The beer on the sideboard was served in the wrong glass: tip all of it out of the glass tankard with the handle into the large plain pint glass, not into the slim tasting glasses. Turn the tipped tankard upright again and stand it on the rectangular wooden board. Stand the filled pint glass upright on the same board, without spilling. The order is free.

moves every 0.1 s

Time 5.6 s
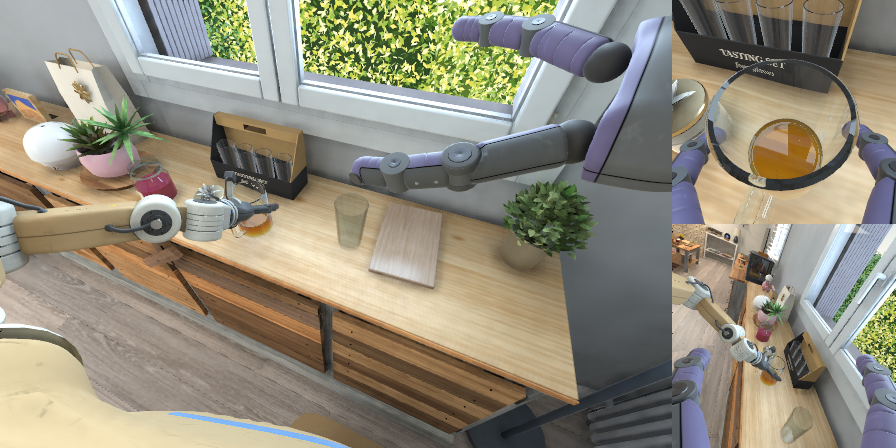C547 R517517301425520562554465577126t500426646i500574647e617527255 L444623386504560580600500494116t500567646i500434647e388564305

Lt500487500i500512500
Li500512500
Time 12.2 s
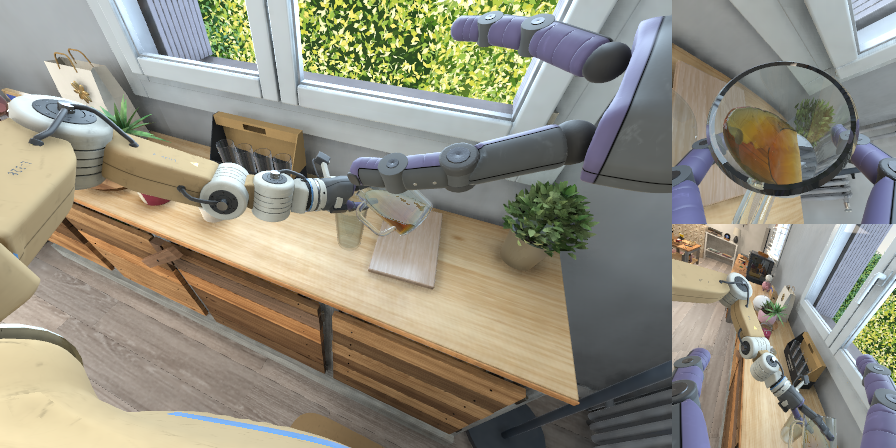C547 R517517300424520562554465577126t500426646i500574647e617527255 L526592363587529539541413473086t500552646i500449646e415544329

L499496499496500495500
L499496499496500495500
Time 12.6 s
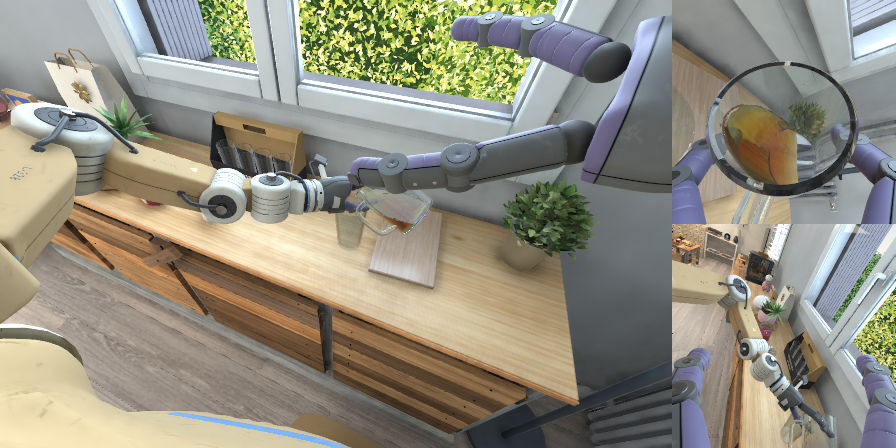C547 R517517300424520562554465577126t500426646i500574647e617527255 L525592363589525538535409477086t500551646i500449646e414546328

L499495499497500494500
L499496498497500494500
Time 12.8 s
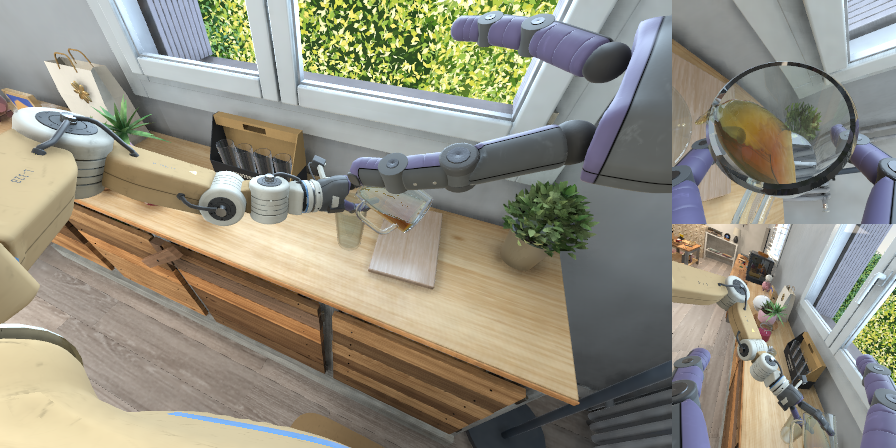C547 R517517300425520562554465577126t500426646i500574647e617527255 L525592363590523537532407480086t500551646i500449646e414547328

L499497499497500494500
L499497499496500495500
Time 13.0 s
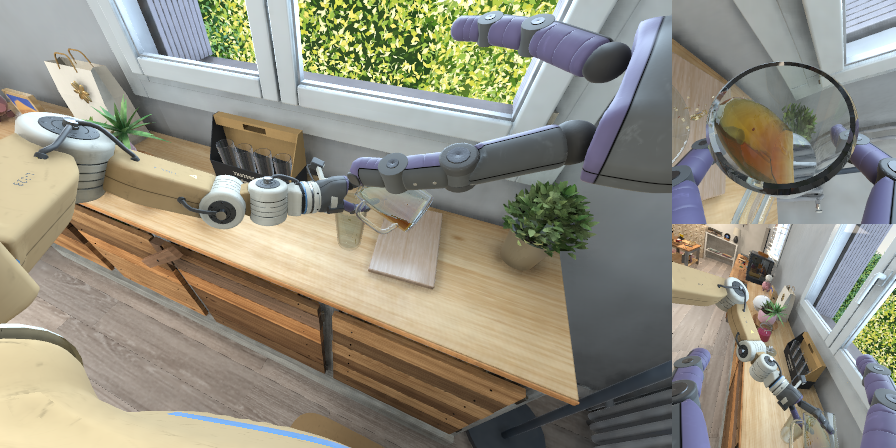C547 R517517300425520562554465577126t500426646i500574647e617527255 L525592363591520537528406482086t500551646i500449646e414549327

L499497499496500495500
L499495499497500494500
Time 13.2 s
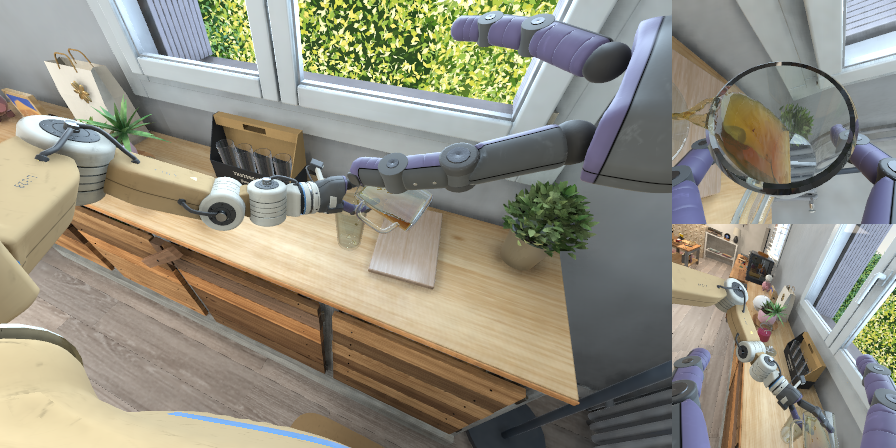C547 R517517300425520562554465577126t500426646i500574647e617527255 L525591363591518536525405484086t500551646i500449646e413550327

L498496499497500494500
L498496500497500494500
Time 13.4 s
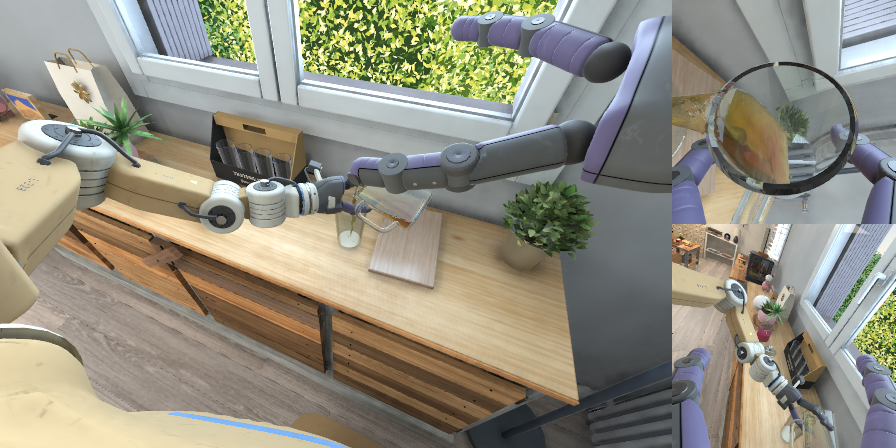C547 R517517300425520562554465577126t500426646i500574647e617527255 L524591363592515536522403486086t500551646i500449646e413551327

L499495500497500494500
L499496499496500495500
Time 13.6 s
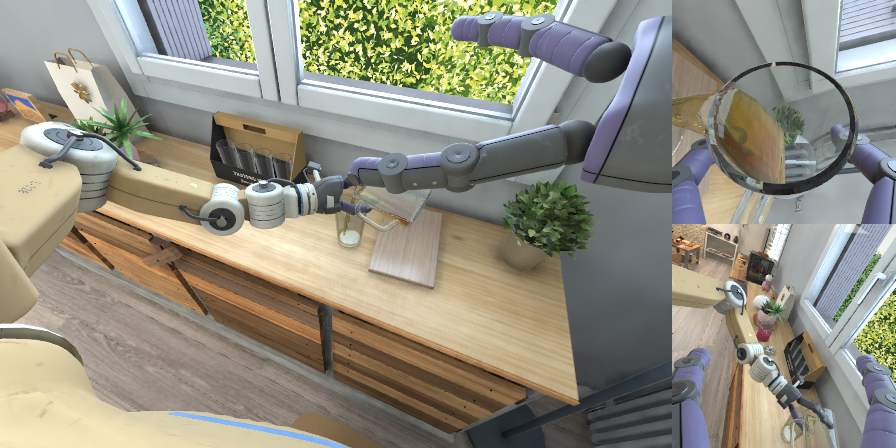C547 R517517300425520562554465577126t500426646i500574647e617527255 L524591364593513535518402488086t500551646i500449646e413552326

L499496499496500494500
L498496499497500494500
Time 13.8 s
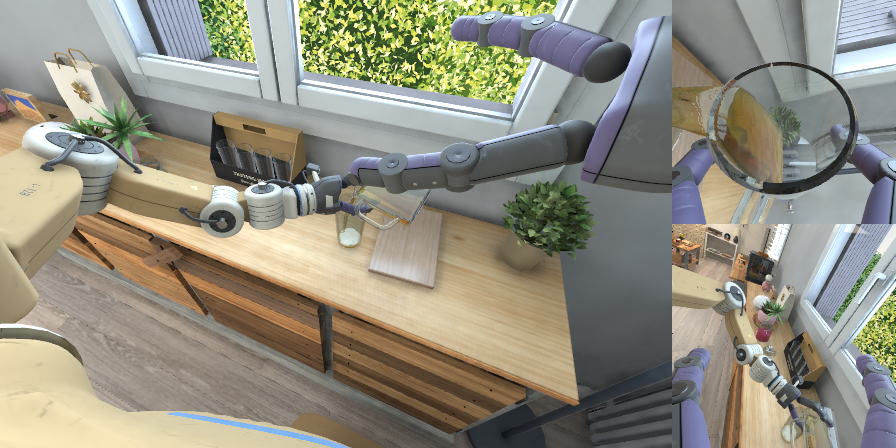C547 R517517300424520562554465577126t500426646i500574647e617527255 L524591364593510535514401491086t500551646i500449646e413553326

L498495499497500494500
L498495500497499495500
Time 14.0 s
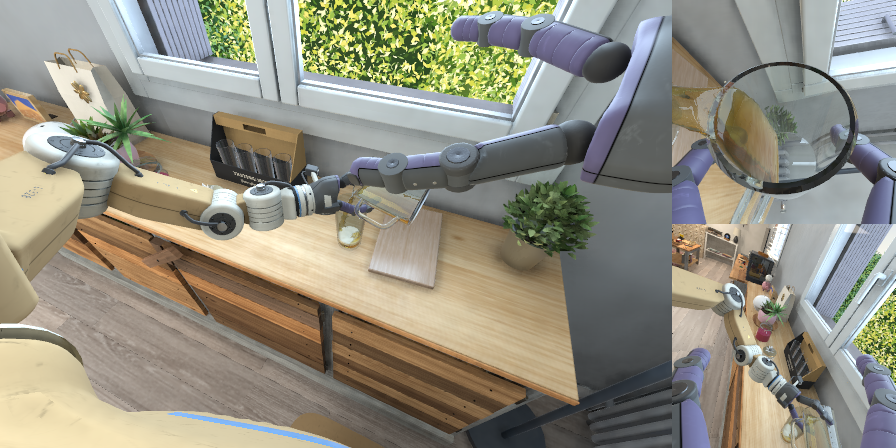C547 R517517300424520562554465577126t500426646i500574647e617527255 L523590364593508535511401493086t500551646i500449646e412554326

L498496500497500495500
L499496500497500495500
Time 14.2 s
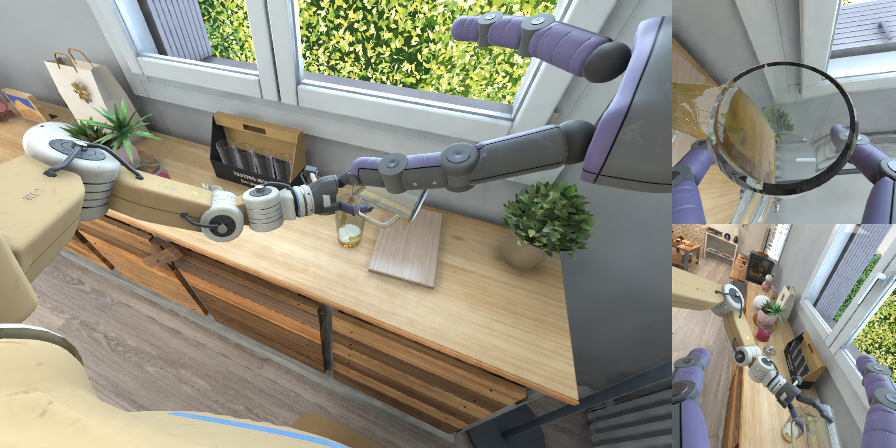C547 R517517300424520562554465577126t500426646i500574647e617527255 L523590364594505535508400495086t500551646i500449646e412555325

L499496500496500494500
L498496499496500494500
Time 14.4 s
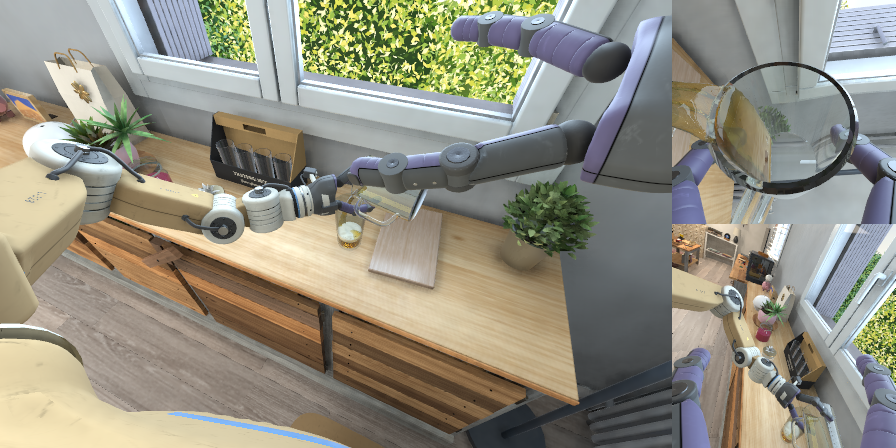C547 R517517300425520562554465577126t500426646i500574647e617527255 L523589365594503535504400498086t500551646i500449646e412557325

L498496499497500494500e503504500
L498496500497500494500
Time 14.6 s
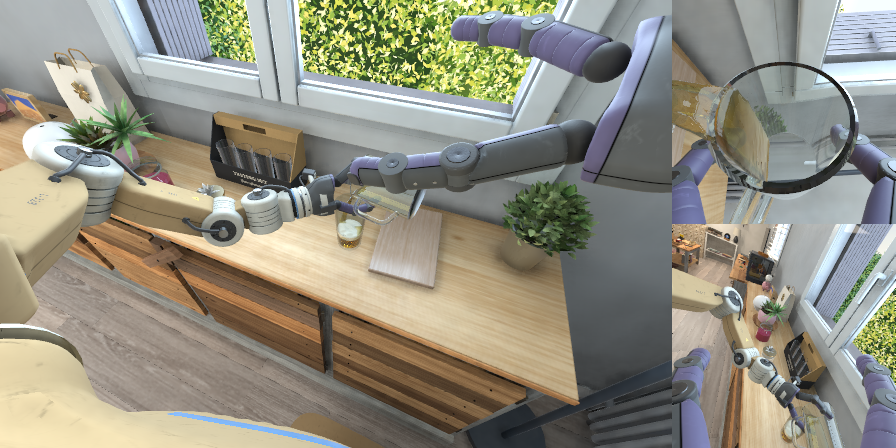C547 R517517300425520562554465577126t500426646i500574647e617527255 L522589365594500535500400500086t500551646i500449646e413557325

L498496500496500494500
L497496501495500492500
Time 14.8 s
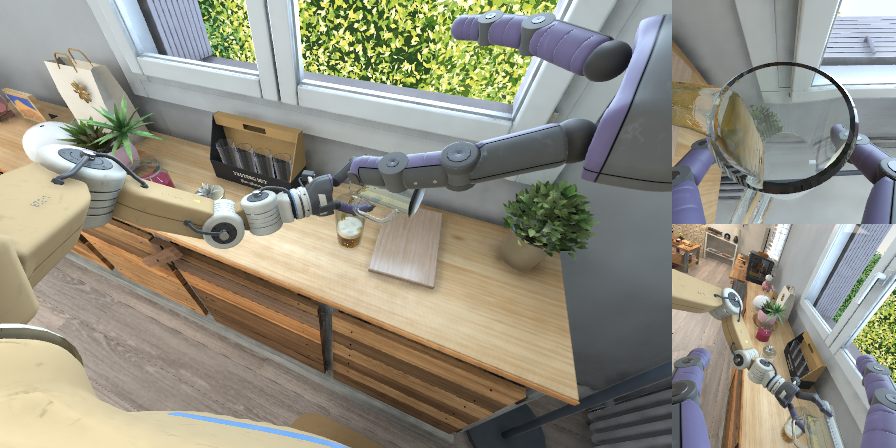C547 R517517300425520562554465577126t500426646i500574647e617527255 L522588365594497535496400503086t500551646i500449646e413558325

L496495501494500491500
L495496501494500490500
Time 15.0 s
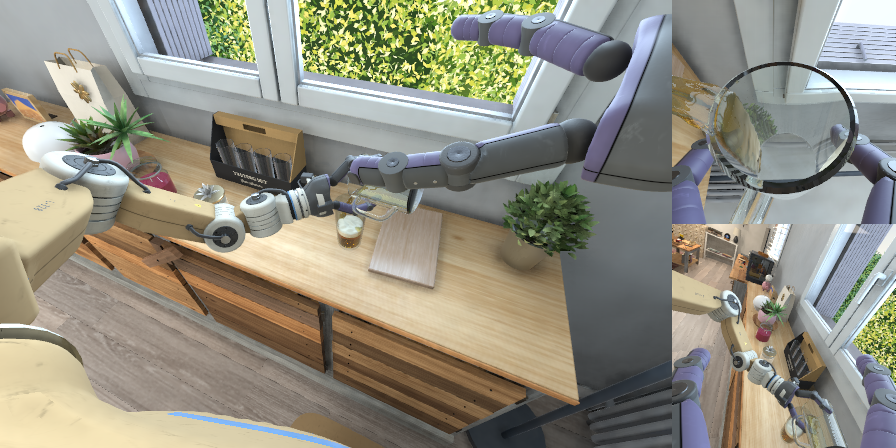C547 R517517300425520562554465577126t500426646i500574647e617527255 L521588366593493535490401507086t500551646i500449646e413560324

L495496502493500489500
L495497502493500489500
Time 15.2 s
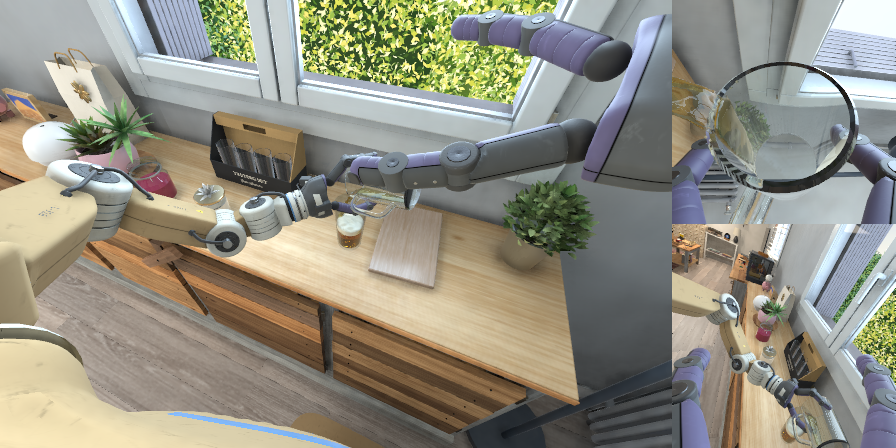C547 R517517300425520562554465577126t500426646i500574647e617527255 L520587367593487535482402512086t500551646i500449646e413563323

L495497502493499489500
L495497502494499490500
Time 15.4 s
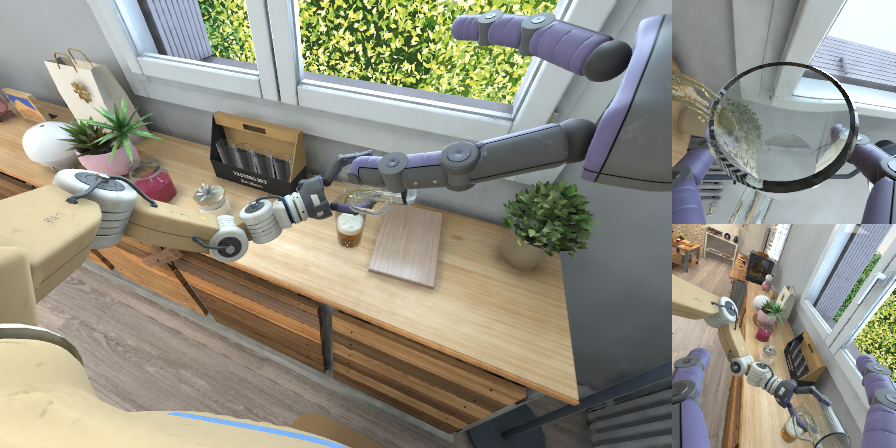C547 R517517300425521562554465577126t500426646i500574647e617527255 L518587368591482537475405516086t500551646i500449646e414566322

L496498501495500492500
L497497500497500494500
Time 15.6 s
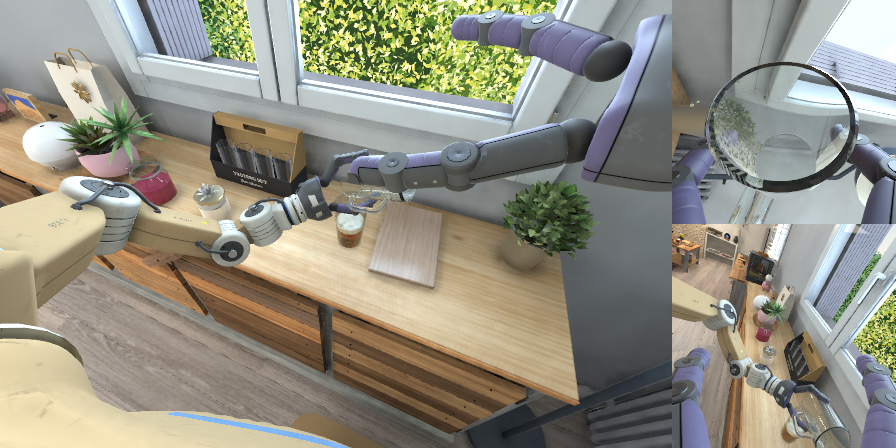C547 R517517300425520562554465577126t500426646i500574647e617527255 L517587368590479537470407519086t500551646i500449646e415568321

hold
L500497499
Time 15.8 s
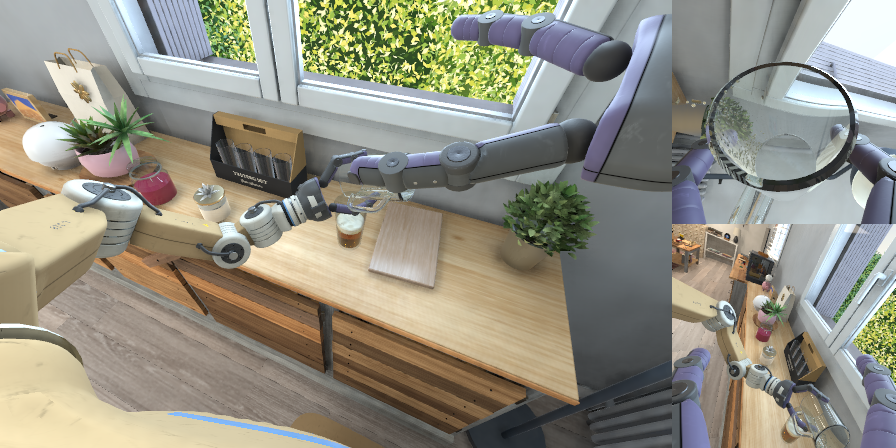C547 R517517300425520562554465577126t500426646i500574647e617527255 L517587368590478537469407520086t500551646i500449646e415569321

hold
hold
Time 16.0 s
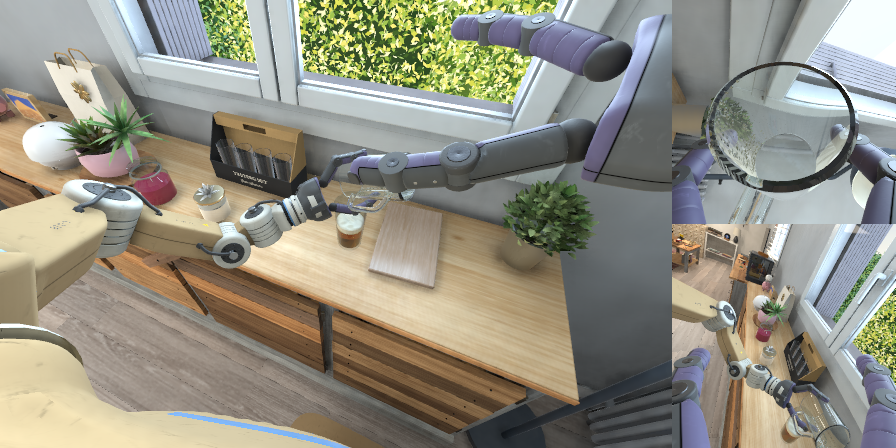C547 R517517300425520562554465577126t500426646i500574647e617527255 L517587368590478537469407520086t500551646i500449646e415569321

hold
hold
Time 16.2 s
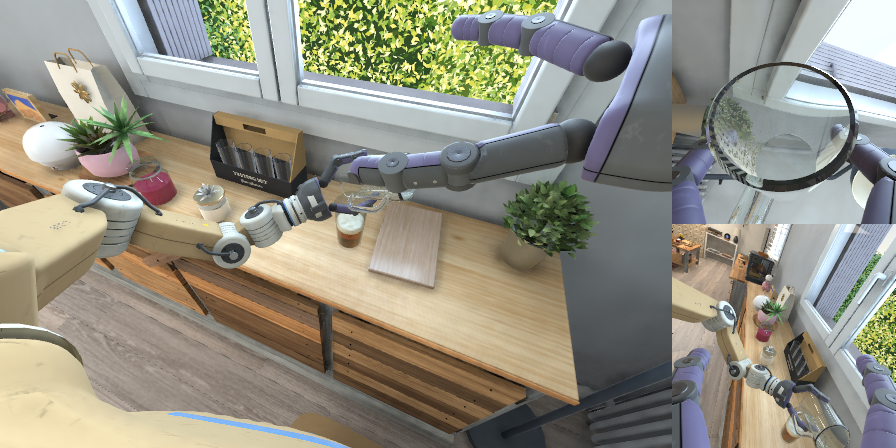C547 R517517300425520562554465577126t500426646i500574647e617527255 L517587368590478537469407520086t500551646i500449646e415569321

L501497498
L502497498499500499500
